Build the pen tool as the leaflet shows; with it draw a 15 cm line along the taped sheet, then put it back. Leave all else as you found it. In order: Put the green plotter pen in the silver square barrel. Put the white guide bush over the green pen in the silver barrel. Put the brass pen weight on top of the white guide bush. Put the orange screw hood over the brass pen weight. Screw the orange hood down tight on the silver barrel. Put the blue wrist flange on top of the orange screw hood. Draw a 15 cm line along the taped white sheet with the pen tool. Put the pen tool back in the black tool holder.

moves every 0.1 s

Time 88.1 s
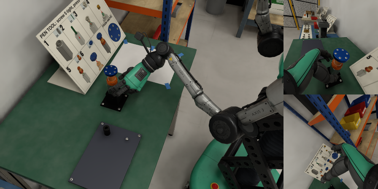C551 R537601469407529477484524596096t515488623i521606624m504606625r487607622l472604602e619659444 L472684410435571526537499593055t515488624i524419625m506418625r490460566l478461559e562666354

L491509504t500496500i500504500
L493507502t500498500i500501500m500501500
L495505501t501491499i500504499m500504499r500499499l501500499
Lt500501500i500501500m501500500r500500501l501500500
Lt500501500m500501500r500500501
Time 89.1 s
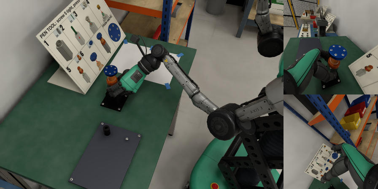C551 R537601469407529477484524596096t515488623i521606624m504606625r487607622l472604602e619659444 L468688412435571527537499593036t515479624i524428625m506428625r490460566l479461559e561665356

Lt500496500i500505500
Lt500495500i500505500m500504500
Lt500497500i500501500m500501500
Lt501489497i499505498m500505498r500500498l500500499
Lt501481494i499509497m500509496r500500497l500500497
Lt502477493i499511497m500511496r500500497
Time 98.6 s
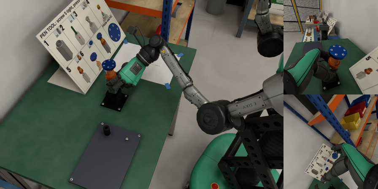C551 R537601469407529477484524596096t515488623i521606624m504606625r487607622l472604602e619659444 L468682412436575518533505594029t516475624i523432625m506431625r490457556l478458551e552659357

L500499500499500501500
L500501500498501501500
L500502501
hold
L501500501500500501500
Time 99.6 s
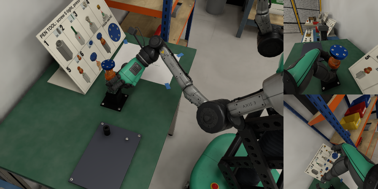C551 R537601469407529477484524596096t515488623i521606624m504606625r487607622l472604602e619659444 L468683413435574517533507594029t515475624i523432625m506431625r490457556l478458551e552659358

L501500501
L501501500501500500500
L502503499502500501500
L502504498503500501500
L502504497503500502500
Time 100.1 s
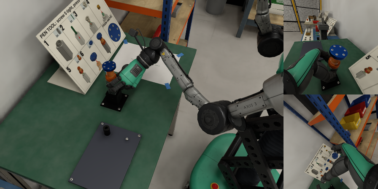C551 R537601469407529477484524596096t515488623i521606624m504606625r487607622l472604602e619659444 L468684413434573519533505594029t516475624i523432625m506431625r490457556l478458551e553660357

L502505497504500502500
L502506497504500502500t502479494i499512497m499511496
L501504498
L501503498502500501500
L501502499
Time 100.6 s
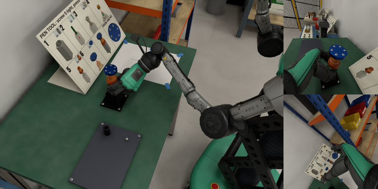C551 R537601469407529477484524596096t515488623i521606624m504606625r487607622l472604602e619659444 L469687412433570523533501594029t515475624i524432625m506431625r490457556l478458551e555661354

L501502499
L500500500
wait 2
L500500500t501486497i500507498m500507498
Lt500497500i500502500m500502500
Lt500501500i500499500m500499500
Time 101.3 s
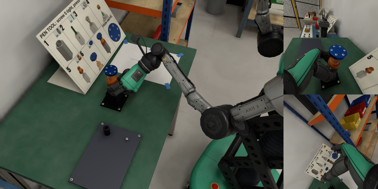C551 R537601469407529477484524596096t515488623i521606624m504606625r487607622l472604602e619659444 L469687412432570523533501594032t515477625i524431626m506431626r490457556l478458551e555662354

Lt500501500i500498500m500498500
Lt500501500i500498500m500498500
Lt500502500i500498500m500498500
Lt500506500i500494500m500494500r500501502l500501501
Lt500508500i500492500m500492500r500501504l501502504
Ll500501503
Lr500501506l501502505
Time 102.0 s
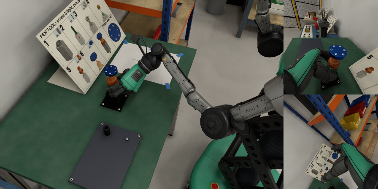C551 R537601469407529477484524596096t515488623i521606624m504606625r487607622l472604602e619659444 L469687412432570523533501594048t515485625i524422626m506422626r490458560l478459554e555662354

Ll500500503
Lr500501505l500500503
L502497499r500500502l500500502
L507492497r500500502
L513485495e501501489
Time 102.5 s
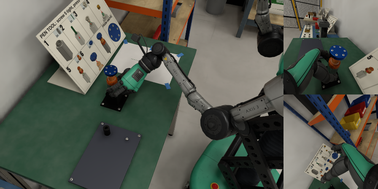C551 R537601469407529477484524596096t515488623i521606624m504606625r487607622l472604602e619659444 L470686411432570523533501594050t515486625i524421626m506421626r490459565l478460558e555662353

L519479494l501500501
L521475493
L522473493l501501501
L522473493
L521472493
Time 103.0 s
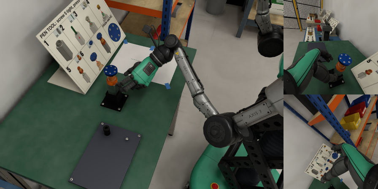C551 R537601469407529477484524596096t515488623i521606624m504606625r487607622l472604602e619659444 L480674408432570523533501594050t515486625i524421626m506421626r490460566l479461560e557663348

L519474493500500500500e505503496
L516478494e509506502
L512484496e511507505
L507491498e508504505
hold
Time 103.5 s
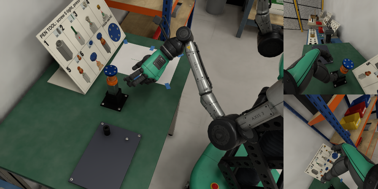C551 R537601469407529477484524596096t515488623i521606624m504606625r487607622l472604602e619659444 L487664405433570523534501594050t515486625i524421626m506421626r490460566l479461560e561665348

hold
hold
hold
hold
hold
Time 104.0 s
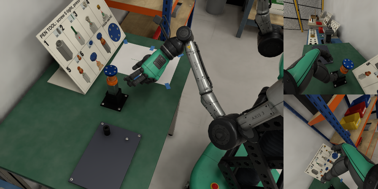C551 R537601469407529477484524596096t515488623i521606624m504606625r487607622l472604602e619659444 L487664405433570523533501594050t515486625i524421626m506421626r490460566l479461560e561665348

hold
hold
hold
hold
hold
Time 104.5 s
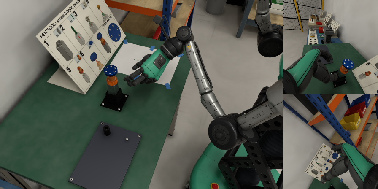C551 R537601469407529477484524596096t515488623i521606624m504606625r487607622l472604602e619659444 L487664405433570523533501594050t515486625i524421626m506421626r490460566l479461560e561665348

done
